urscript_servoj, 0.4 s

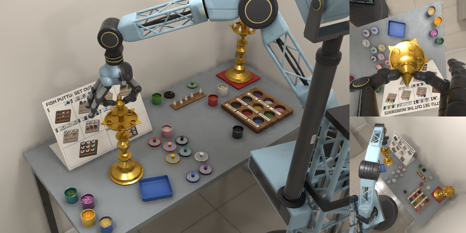R joints -42 34 27 78 -14 72 -22, 438 639 349, -2 0 -100, -2 100 0, 28, tips 0 -28 158, 30 105 171, 0 23 158, -30 105 171. Torso joints 458. Base. Camera -793 842 1284, 74 -25 -63, -32 -95 0
servoj([-0.7313, 0.5872, 0.4692, 1.3680, -0.2485, 1.2567, -0.3822])
rq_move(208)
set_thumb([0.000, -0.028, 0.158])
set_index([0.030, 0.105, 0.171])
set_middle([0.000, 0.023, 0.158])
set_ring([-0.030, 0.105, 0.171])
set_torso([0.458])
set_base([0.000, 0.000, 0.0000])

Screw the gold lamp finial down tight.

servoj([-0.7883, 0.5754, 0.3703, 1.3626, -0.1764, 1.2511, 0.0431])
rq_move(245)
set_thumb([0.000, -0.015, 0.152])
set_index([0.030, 0.095, 0.176])
set_middle([0.000, 0.009, 0.152])
set_ring([-0.030, 0.098, 0.175])
set_base([0.000, 0.000, 0.0006])
